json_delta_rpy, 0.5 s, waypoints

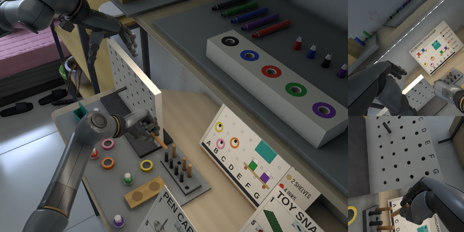R 689 -133 173, 52 -31 -79, 71 67 21, 2, tips 17 37 123, 24 55 124, 6 56 125, -13 42 57. L 630 -38 432, 0 0 -100, -100 0 0, 96, tips 17 13 122, 29 -106 123, 6 -107 125, -18 -107 121. Camera 476 -727 921, 30 62 -73, 90 -44 0

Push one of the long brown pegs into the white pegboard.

{"right": {"position": {"x": -59.4, "y": 64.5, "z": -31.9}, "rotation": {"roll": -21.8, "pitch": -13.2, "yaw": 24.1}, "grip": 0.00, "thumb": {"thumb_x": 1.2, "thumb_y": 13.7, "thumb_z": -4.9}, "index": {"index_x": -0.4, "index_y": -5.8, "index_z": -2.3}, "middle": {"middle_x": 0.0, "middle_y": -7.1, "middle_z": -3.3}, "ring": {"ring_x": 0.2, "ring_y": -0.3, "ring_z": 0.2}}, "left": {"position": {"x": -0.1, "y": 0.1, "z": 0.1}, "rotation": {"roll": 0.0, "pitch": 0.0, "yaw": -0.1}}}
